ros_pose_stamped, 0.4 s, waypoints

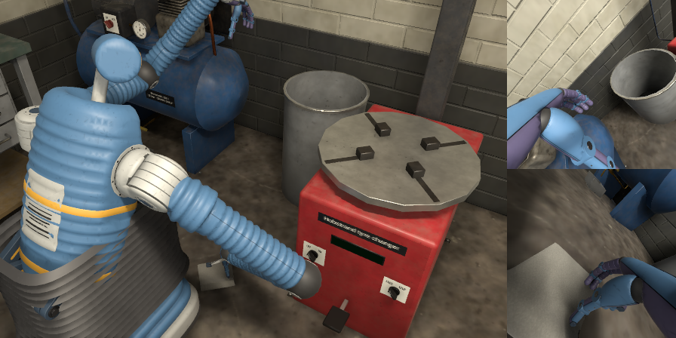R 477 -159 19, -1 -1 -100, 72 70 -2, 56, tips 15 5 143, 24 76 142, 6 77 142, -9 32 70. L 901 22 923, 0 0 -100, -100 0 0, 116, tips 15 27 139, 23 -111 142, 6 -111 142, -11 -112 137. Camera -512 -952 1584, 66 43 -62, 54 -84 -1
right_pose: {position: {x: 0.4772, y: -0.1588, z: 0.0192}, orientation: {x: -0.389, y: -0.921, z: 0.007, w: 0.004}}
right_gripper: {position: 0.0563}
right_thumb: {thumb_x: 0.0149, thumb_y: 0.0052, thumb_z: 0.1435}
right_index: {index_x: 0.0239, index_y: 0.0761, index_z: 0.1422}
right_middle: {middle_x: 0.0064, middle_y: 0.0769, middle_z: 0.1422}
right_ring: {ring_x: -0.0087, ring_y: 0.0316, ring_z: 0.0704}
left_pose: {position: {x: 0.9012, y: 0.0217, z: 0.9226}, orientation: {x: 0.707, y: -0.707, z: -0.002, w: 0.000}}
left_gripper: {position: 0.1162}
left_thumb: {thumb_x: 0.0151, thumb_y: 0.0268, thumb_z: 0.1388}
left_index: {index_x: 0.0230, index_y: -0.1109, index_z: 0.1422}
left_middle: {middle_x: 0.0060, middle_y: -0.1108, middle_z: 0.1421}
left_ring: {ring_x: -0.0105, ring_y: -0.1115, ring_z: 0.1375}

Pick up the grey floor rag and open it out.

right_pose: {position: {x: 0.4711, y: -0.1635, z: 0.0170}, orientation: {x: -0.389, y: -0.921, z: 0.022, w: 0.009}}
right_gripper: {position: 0.0443}
right_thumb: {thumb_x: 0.0149, thumb_y: 0.0125, thumb_z: 0.1447}
right_index: {index_x: 0.0239, index_y: 0.0711, index_z: 0.1422}
right_middle: {middle_x: 0.0064, middle_y: 0.0705, middle_z: 0.1422}
right_ring: {ring_x: -0.0088, ring_y: 0.0316, ring_z: 0.0699}
left_pose: {position: {x: 0.9012, y: 0.0217, z: 0.9231}, orientation: {x: 0.707, y: -0.707, z: -0.001, w: 0.000}}
